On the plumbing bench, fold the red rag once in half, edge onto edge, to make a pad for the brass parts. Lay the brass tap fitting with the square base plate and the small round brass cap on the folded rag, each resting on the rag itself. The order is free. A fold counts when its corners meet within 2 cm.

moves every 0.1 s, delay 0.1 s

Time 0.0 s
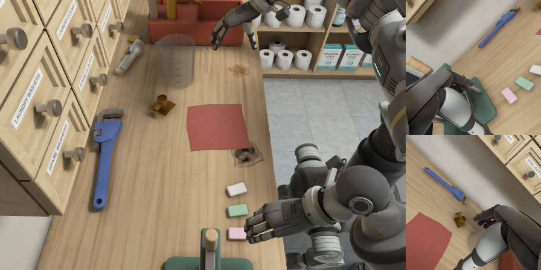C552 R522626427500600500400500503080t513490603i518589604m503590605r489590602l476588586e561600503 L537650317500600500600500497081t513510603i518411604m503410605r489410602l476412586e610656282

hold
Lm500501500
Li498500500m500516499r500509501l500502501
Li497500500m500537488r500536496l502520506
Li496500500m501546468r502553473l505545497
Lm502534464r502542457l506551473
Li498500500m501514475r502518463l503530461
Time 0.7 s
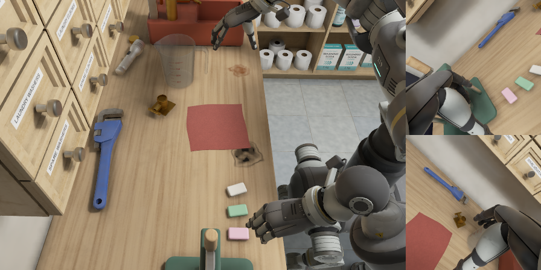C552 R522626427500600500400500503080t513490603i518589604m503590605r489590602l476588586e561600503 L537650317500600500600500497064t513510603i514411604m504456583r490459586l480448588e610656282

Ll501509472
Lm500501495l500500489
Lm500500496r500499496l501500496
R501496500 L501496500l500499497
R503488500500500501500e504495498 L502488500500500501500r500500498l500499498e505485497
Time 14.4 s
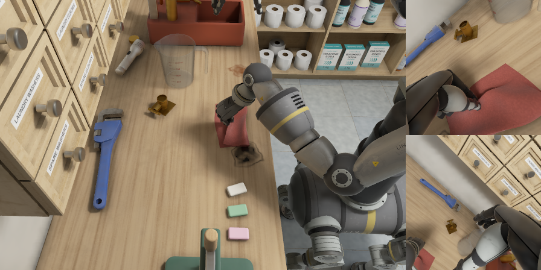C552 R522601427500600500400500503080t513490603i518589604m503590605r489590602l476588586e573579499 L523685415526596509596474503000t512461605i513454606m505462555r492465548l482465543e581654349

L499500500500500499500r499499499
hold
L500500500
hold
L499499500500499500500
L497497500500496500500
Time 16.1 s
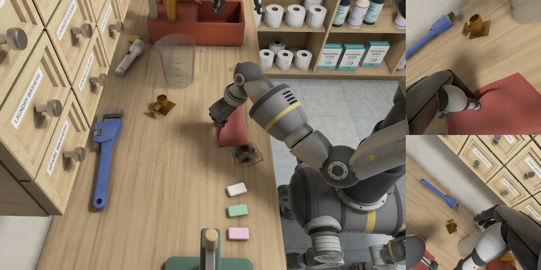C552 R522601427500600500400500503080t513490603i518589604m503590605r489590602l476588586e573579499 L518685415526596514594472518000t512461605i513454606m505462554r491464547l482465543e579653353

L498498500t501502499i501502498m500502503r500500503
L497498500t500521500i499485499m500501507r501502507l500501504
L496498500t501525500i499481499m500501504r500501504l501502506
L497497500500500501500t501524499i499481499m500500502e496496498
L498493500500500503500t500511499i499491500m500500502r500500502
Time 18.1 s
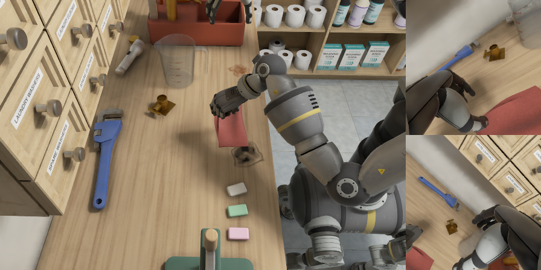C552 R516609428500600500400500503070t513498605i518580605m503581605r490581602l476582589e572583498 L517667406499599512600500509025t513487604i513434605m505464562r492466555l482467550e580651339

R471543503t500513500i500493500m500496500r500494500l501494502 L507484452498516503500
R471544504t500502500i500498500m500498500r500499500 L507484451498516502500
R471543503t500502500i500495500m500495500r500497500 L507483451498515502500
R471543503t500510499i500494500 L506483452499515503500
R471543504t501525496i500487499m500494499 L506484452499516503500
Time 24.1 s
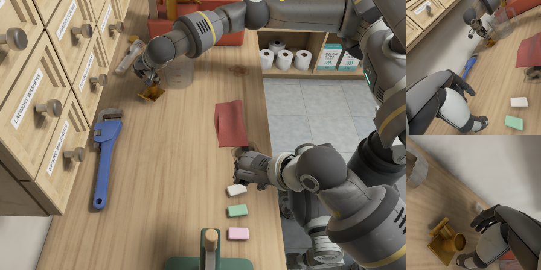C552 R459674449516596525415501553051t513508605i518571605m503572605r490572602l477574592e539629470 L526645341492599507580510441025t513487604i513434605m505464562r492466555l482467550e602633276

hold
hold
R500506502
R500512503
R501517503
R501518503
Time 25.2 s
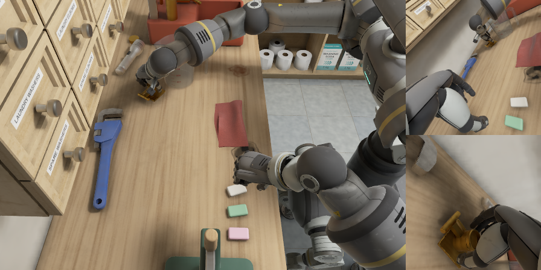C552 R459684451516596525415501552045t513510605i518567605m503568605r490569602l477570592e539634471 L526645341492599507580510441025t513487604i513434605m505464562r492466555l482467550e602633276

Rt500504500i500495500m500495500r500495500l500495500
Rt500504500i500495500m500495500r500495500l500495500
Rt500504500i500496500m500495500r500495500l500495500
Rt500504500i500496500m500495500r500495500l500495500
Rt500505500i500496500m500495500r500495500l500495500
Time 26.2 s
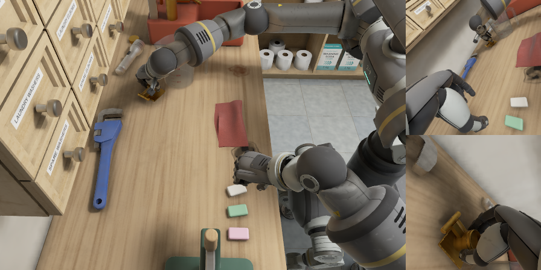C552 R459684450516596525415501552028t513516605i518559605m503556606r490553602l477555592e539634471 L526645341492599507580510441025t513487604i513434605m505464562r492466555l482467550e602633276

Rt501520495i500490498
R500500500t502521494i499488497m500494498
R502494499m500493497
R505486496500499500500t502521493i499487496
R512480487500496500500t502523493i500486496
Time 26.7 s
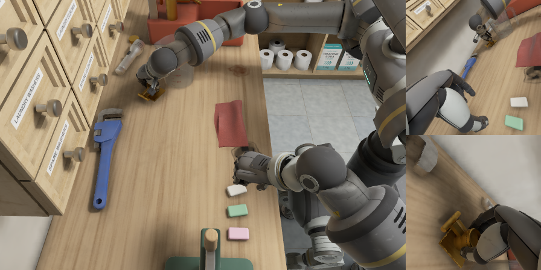C552 R460683450516596525415501552025t513520604i518559606m503557605r490552602l477554592e540634471 L526645341492599507580510441025t513487604i513434605m505464562r492466555l482467550e602633276

R520478477500493500500t502525491i500484495m501492497
R526484466500490500500t502527490i499482495m501491497
R528492459500489500500
R530497454500488500500i499482494
R530498453500488500500e498504492
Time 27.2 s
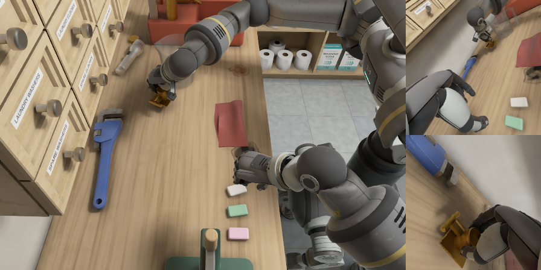C552 R472675434511596527407500538025t513521604i518560606m503557605r490552602l477554592e540630475 L526645341492599507580510441025t513487604i513434605m505464562r492466555l482467550e602633276

R533499457500488500500
R536500463500488499500
R543499473500488499500
R549499481500488500500e502495510
R552499486499488500500e503490512 L500500500
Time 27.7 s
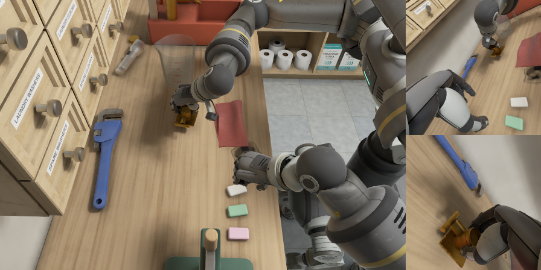C552 R492675414504596529401500516025t513521604i518559606m503557605r490552602l477554592e540631473 L526645341492599507580510441025t513487604i513434605m505464562r492466555l482467550e602633276

R553499489499488499500e502484509
R553501489500488499500e501484504
R549503488500489499500e499485498
R538505488500491499500e498486493
R526506490500494500500e498492492
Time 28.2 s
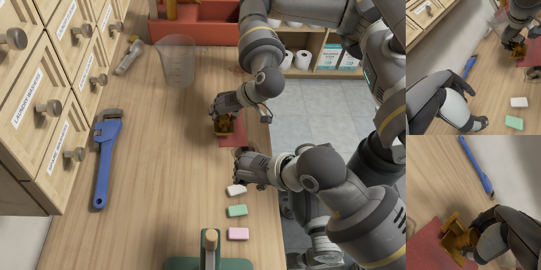C552 R519676408498596529400500494025t513521604i518559606m503557605r490552602l477554592e540624477 L526645341492599507580510441025t513487604i513434605m505464562r492466555l482467550e602634276

R514504494500497500500e499498494
hold
hold
hold
R500502500
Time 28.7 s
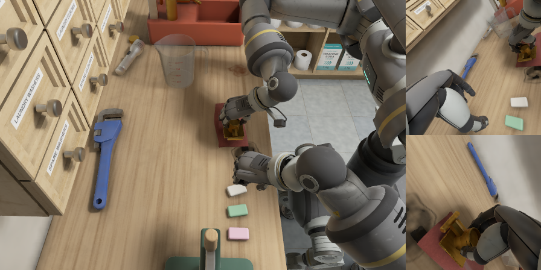C552 R524678406497596529401500490025t513521604i518559606m503557605r490552602l477554592e540622474 L526645341492599507580510441025t513487604i513434605m505464562r492466555l482467550e602633276

R500505500
R500508500
R500509500
R500509499
R500508499t501520494i499486496m501493497
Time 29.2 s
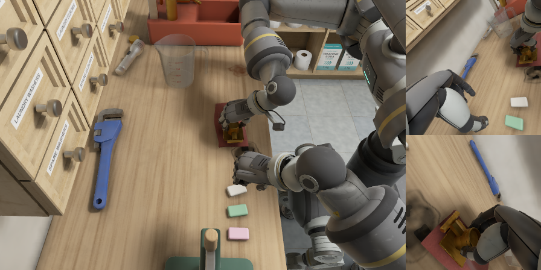C552 R524681406497596529401500490025t513521604i518559606m503557605r490552602l477554592e540624474 L526645341492599507580510441025t513487604i513434605m505464562r492466555l482467550e602633276

R501505500t500507498i499495499m500497499
Rt500499500i500501500m499500500
R500501500m500501500r500501500l500501500
Ri500501500r500502500l500502500
Rt500500499i500501500m500501500r500502500l500502500
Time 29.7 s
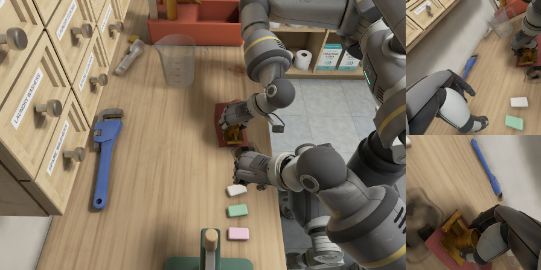C552 R524683406497596529401500490029t513518604i518561606m503558606r490553602l477555592e540626474 L526645341492599507580510441025t513487604i513434605m505464562r492466555l482467550e602633276

Rt500498500i500503500m500503500r500504500l500504500
Rt500494500i500506500m500507500r500508500l500509500
Rt500491500i500508500m500509500r500511500l500513500
Rt500493500r500511500l500509500
Rt500497500i499502499r500508500l500506500
Ri499499500r500504500
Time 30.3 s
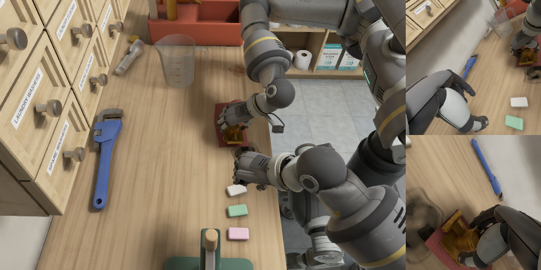C552 R524683406497596529401500490046t513510604i518569606m503568606r490565602l477568592e540626474 L526645341492599507580510441025t513487604i513434605m505464562r492466555l482467550e602633276

hold
hold
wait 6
R500492500
R499485501
R493480503500502500500
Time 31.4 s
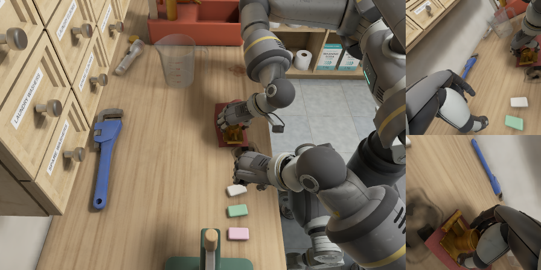C552 R524682406497596529401500490046t513510604i517568606m503568606r490569602l477571592e540625474 L526645341492599507580510441025t513487604i513434605m505464562r492466555l482467550e602633276

R485479506501504500500t500499501i500502500m500501500r500501500l500501500
R472482510501508500500t500496501i500504500m500504500r500504500l501501500
R462487514501511499500t500497500l501501500
R456489516501512499500l500502500
R454490517502513500500
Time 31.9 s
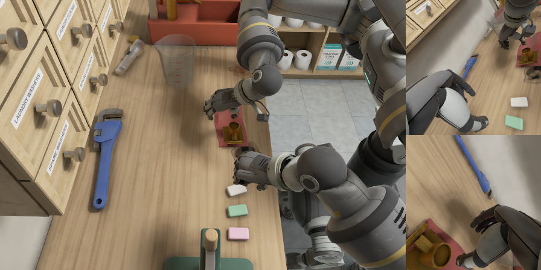C552 R513673410501595530400501501052t513507605i517572606m503572606r490572602l477572592e540619476 L526645341492599507580510441025t513487604i513434605m505464562r492466555l482467550e602633276

R453491518502513501500l500502500
R453491518502513500500
R453491518501513500500
R455491517501513501500
R463493514501511501500
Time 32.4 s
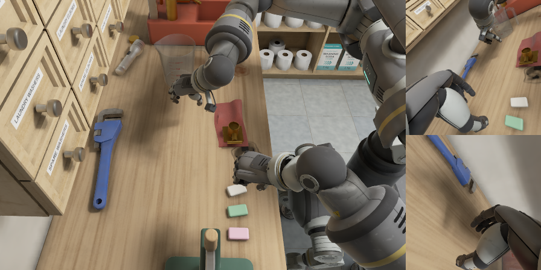C552 R488667420509594532403501525053t513506605i517572606m503572606r490573602l477575592e540617472 L526645341492599507580510441025t513487604i513434605m505464562r492466555l482467550e602633276

R472495511501508500500
R485497506501504500500
hold
R500500500
hold
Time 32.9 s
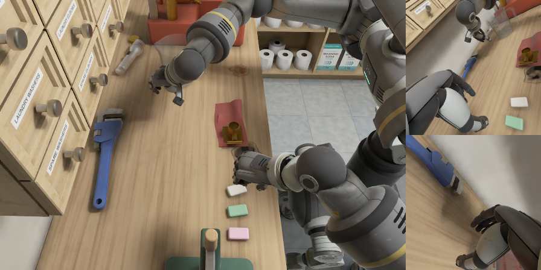C552 R476665424514594532407501537053t513506605i517572606m503572606r490573602l477575592e539617467 L526645341492599507580510441025t513487604i513434605m505464562r492466555l482467550e602633276

R500500500 L500500500
R500499500 L500499500
R500498500e497503503 Le500499499
Re495505504 L501499500
Re493506505 Le499501498
R499498500500500501500e492505506 L500498500500500501500e498501498
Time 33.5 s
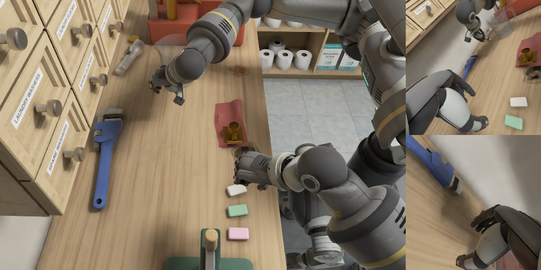C552 R476665424513594532407501537053t513506605i517572606m503572606r490573602l477575592e538618467 L526645341492599507580510441025t513487604i513434605m505464562r492466555l482467550e602633275

R501497499e491507507 Le499499498
Re490508507 Le502493498
Re489509507 Le508481499
Re488510507 L500499500e511476501
Re487511507 Le509485503
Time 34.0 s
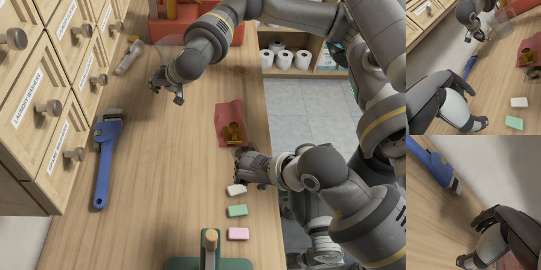C552 R476665424512594532407500537053t513506605i517572606m503572606r490573602l477575592e532622471 L526645341492599506580511441025t513487604i513434605m505464562r492466555l482467550e603630274

Re487512506 Le504496503
R500500500e488512505 Le501502503
Re489511504 L500499500e500505503
Re489511504 Le499508503
R499501500e489511503 L500501500e498509503
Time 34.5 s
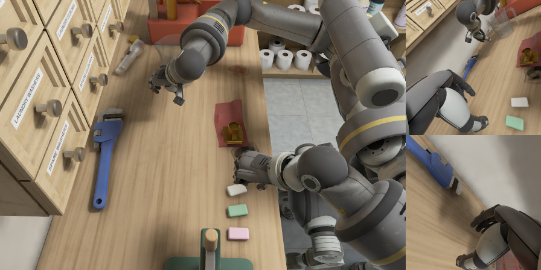C552 R476665424512594532407500537053t513506605i517572606m503572606r490573602l477575592e526629474 L526645341491599507580511441025t513487604i513434605m505464562r492466555l482467550e605627276

Re491510502 Le497509502
Re493508502 Le497507502
R501499500e494504501 L501500499e497506502
R500502500e496502501 L499502500e497505502
R499503500500500499500 L498502500500500499500e497503501
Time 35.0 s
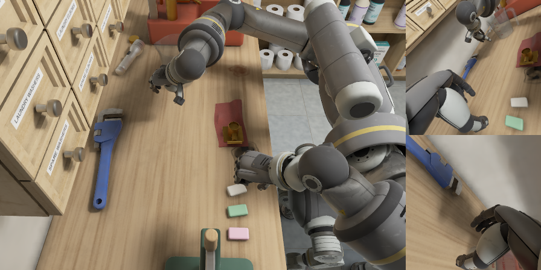C552 R476665424512594532407500537053t513506605i517572606m503572606r490573602l477575592e521633475 L526645341491599507580511441025t513487604i513434605m505464562r492466555l482467550e604632277

hold
R501500500
hold
hold
hold
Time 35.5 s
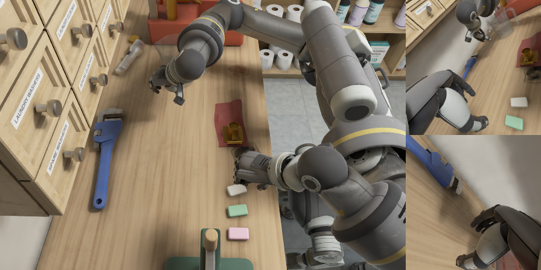C552 R476665424513594532407500537053t513506605i517572606m503572606r490573602l477575592e521634476 L526645341492599507580510441025t513487604i513434605m505464562r492466555l482467550e604632277

R490502508500501500500e503491503
R480503516501501500500e506483505
R470503525501502500500e505486505
R463503530501503500500e502496504 L500500500
R460504533501503499500
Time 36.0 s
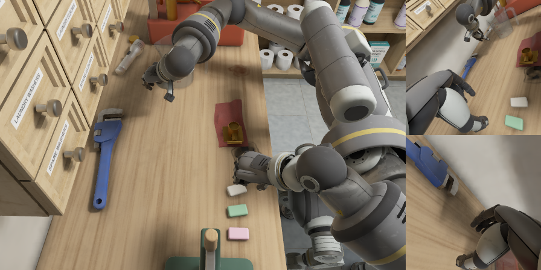C552 R468666430514594533408500538053t513506605i517572606m503572606r490573602l477575592e522629477 L526645341492599507580510441025t513487604i513434605m505464562r492466555l482467550e604632277

R459505533502502499500
R459505533502502500500
R460505533502503500500
R465505535
R470504538501501501500
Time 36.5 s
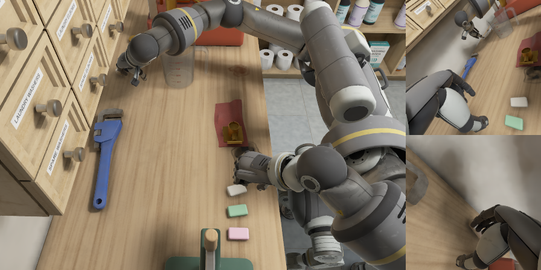C552 R446668449517592534410501544053t513506605i517572606m503572606r490573602l477575592e521632475 L526645341492599507580510441025t513487604i513434605m505464562r492466555l482467550e604632277

R479502544501501501500
R486502548
R491501551
R493501552
R494501552
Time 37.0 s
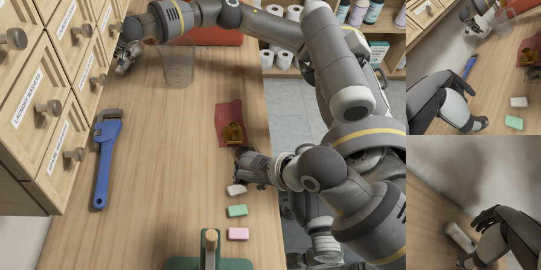C552 R436669473518592535411500545053t513506605i517572606m503572606r490573602l477575592e521635480 L526645341492599507580510441025t513487604i513434605m505464562r492466555l482467550e604633277

R494501551
R495503548
R497505544
R500507539
R501508536
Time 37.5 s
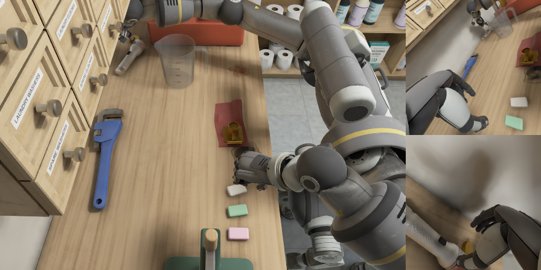C552 R433670499517592535411500545053t513506605i517572606m503572606r490573602l477575592e524637488 L526645341492599507580510441025t513487604i513434605m505464562r492466555l482467550e603633277

R502508534
R502508532
R502508527
R501506520
R500503511
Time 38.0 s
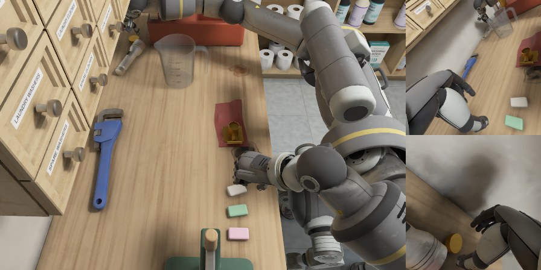C552 R434674516517592535411500545053t513506605i517572606m503572606r490573602l477575592e526640494 L526645341492599507580510441025t513487604i513434605m505464562r492466555l482467550e603633277

hold
hold
hold
R500505502
R500510503
R501515504
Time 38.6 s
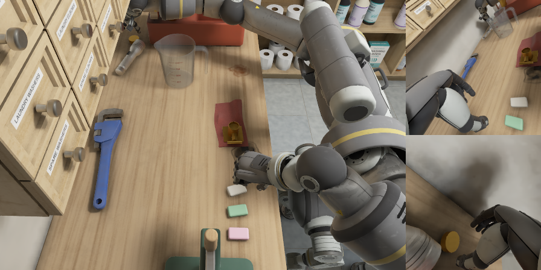C552 R434676520517592535411500545053t513506605i517572606m503572606r490573602l477575592e526641495 L526645341492599507580510441025t513487604i513434605m505464562r492466555l482467550e603632277

R501517503
R500517502
R499516501
R500515500
R501512500t500502500m500498500r500499500l500499500
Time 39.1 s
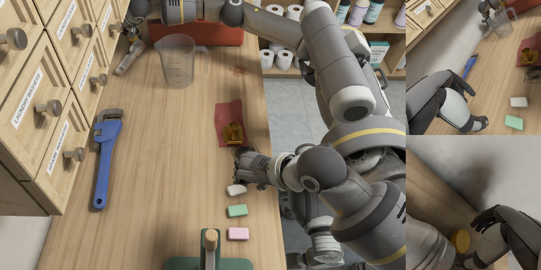C552 R434684521517592535411500545053t513506605i517572606m503572606r490573602l477575592e527645496 L526645341492599507580510441025t513487604i513434605m505464562r492466555l482467550e603633277

R500506500t500505500i500497500m500495500r500495500l500496500
R500503500
R500501500t500505500i500496500m500495500r500495500l500497500
Rt500504500i500496500m500494500r500495500l500496500
Rt500504500i500496500m500494500r500495500
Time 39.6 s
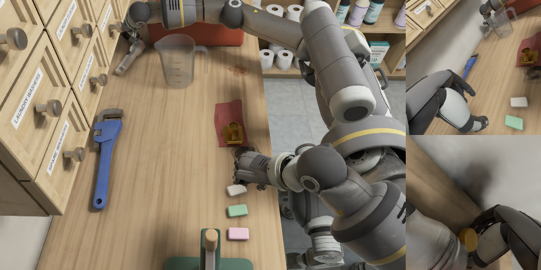C552 R434688521517592535411500545044t513511605i517569606m503567606r490568602l477570592e527647497 L526645341492599507580510441025t513487604i513434605m505464562r492466555l482467550e603632277

Rt500504500i500495500m500494500r500495500l500496500
Rt499500500i500495500m500499500r500495500l500496500
Rt500499500i500494500r500495500
Ri500494500r500494500l500496500
Rt501509499i500496499m500496499r500496500l500494500
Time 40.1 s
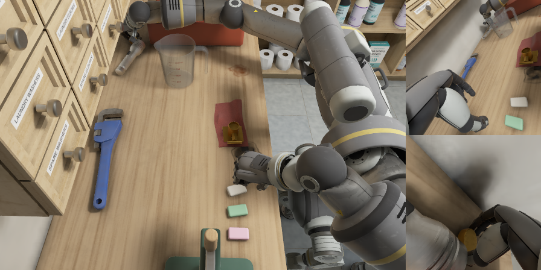C552 R434688521517592535411500545038t513513605i517563606m503563606r490560602l477564592e527647497 L526645341492599507580510441025t513487604i513434605m505464562r492466555l482467550e603633277

Rt501519496i500493498m501494498
Rt502526494i500490497m501493498
R500499500t502523494i500488497
R500494500t502522494i500487497m500491497r500499500l500499500
R500487499i499486497
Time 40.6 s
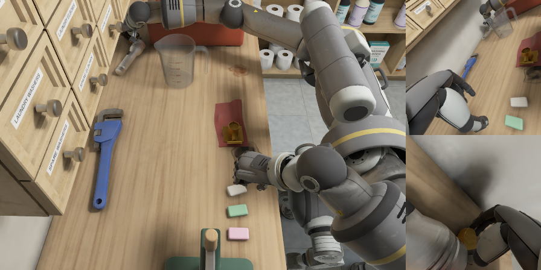C552 R434688521517592535411500545034t513516604i518563605m504562606r490556602l477558592e527647497 L526645341492599507580510441025t513487604i513434605m505464562r492466555l482467550e603633277

R500478496
R499473493
R499473484
R498476474
R498482464
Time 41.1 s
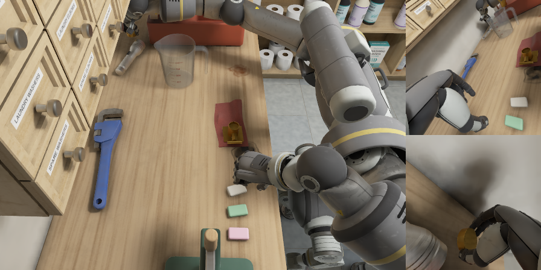C552 R434677518517592535411500545033t513516604i517563605m503561605r490555602l477557592e527641495 L526645341492599507580510441025t513487604i513434605m505464562r492466555l482467550e603632277

R498487456
R499491451
R500493449
R503496448t500522495i500486497
R505498447
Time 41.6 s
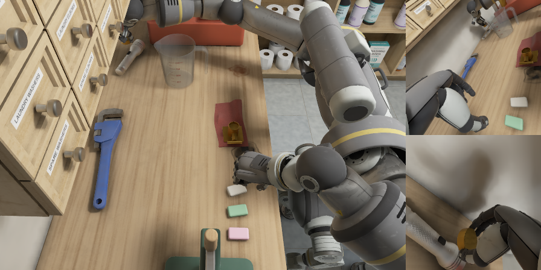C552 R434670495517592535411499545033t514516604i517563605m503561605r490555602l477557592e524637487 L526645341492599507580510441025t513487604i513434605m505464562r492466555l482467550e603632277

R506499446
R507499446
R508499447
R511499449
R520498454500499499500
